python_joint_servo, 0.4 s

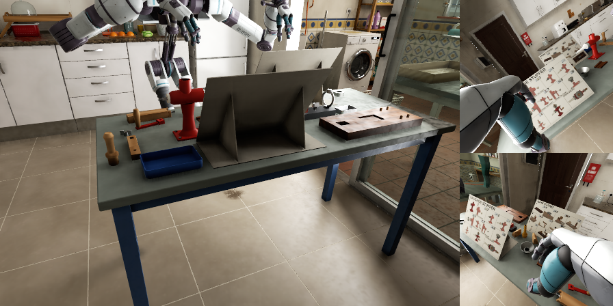R joints 70 64 -24 133 72 -84 61, 586 -232 1084, -8 34 -94, 100 0 -8, 46, tips 22 25 153, 34 91 155, 9 91 155. L joints 45 56 5 131 65 -81 15, 614 323 1065, 19 -10 -98, -90 37 -22, 59, tips 22 -4 153, 22 -111 154, 8 -54 93. Torso joints 429. Base. Camera 1724 -894 1230, -70 54 -47, 61 79 1
right.servo_j([1.217, 1.126, -0.418, 2.320, 1.257, -1.474, 1.061])
right.gripper.move(0.046)
right.move_thumb(0.022, 0.025, 0.153)
right.move_index(0.034, 0.091, 0.155)
right.move_middle(0.009, 0.091, 0.155)
left.servo_j([0.789, 0.974, 0.083, 2.287, 1.127, -1.407, 0.259])
left.gripper.move(0.059)
left.move_thumb(0.022, -0.004, 0.153)
left.move_index(0.022, -0.111, 0.154)
left.move_middle(0.008, -0.054, 0.093)
torso.move(0.429)
base.move(0.000, 0.000, 0.000)

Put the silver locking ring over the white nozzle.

right.servo_j([1.222, 1.124, -0.418, 2.319, 1.258, -1.479, 1.060])
right.move_thumb(0.022, 0.025, 0.154)
left.servo_j([0.557, 0.977, 0.222, 2.149, 1.218, -1.121, -0.420])
left.gripper.move(0.047)
left.move_thumb(0.022, -0.009, 0.153)
left.move_index(0.022, -0.104, 0.154)
left.move_middle(0.008, -0.054, 0.091)
torso.move(0.428)
